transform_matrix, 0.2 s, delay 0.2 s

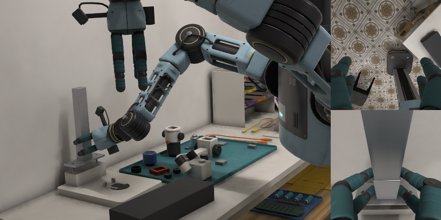R 624 -429 134, 69 -62 -38, -66 -75 1, 33, tips 18 -23 131, 19 26 131, -19 26 131, -19 -23 130. L 495 237 430, 0 0 -100, 0 -100 0, 112, tips 19 66 131, 19 -66 131, -19 -66 131, -19 66 131. Base. Camera 526 1186 567, -9 -97 -20, -99 11 -5
right matrix: 0.286 -0.664 0.691 0.624 -0.245 -0.747 -0.618 -0.429 0.926 0.007 -0.376 0.134; gripper: 0.033; thumb: 0.018 -0.023 0.131; index: 0.019 0.026 0.131; middle: -0.019 0.026 0.131; ring: -0.019 -0.023 0.130
left matrix: 1.000 0.000 -0.002 0.495 0.000 -1.000 0.001 0.237 -0.002 -0.001 -1.000 0.430; gripper: 0.112; thumb: 0.019 0.066 0.131; index: 0.019 -0.066 0.131; middle: -0.019 -0.066 0.131; ring: -0.019 0.066 0.131
base: 0.000 0.000 0.000

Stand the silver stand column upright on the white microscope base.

right matrix: 0.278 -0.664 0.694 0.623 -0.235 -0.748 -0.621 -0.428 0.931 0.009 -0.364 0.112; gripper: 0.018; thumb: 0.018 0.003 0.120; index: 0.020 -0.016 0.108; middle: -0.018 -0.016 0.108; ring: -0.019 0.015 0.109
left matrix: 1.000 0.000 -0.003 0.495 0.000 -1.000 0.001 0.237 -0.003 -0.001 -1.000 0.430
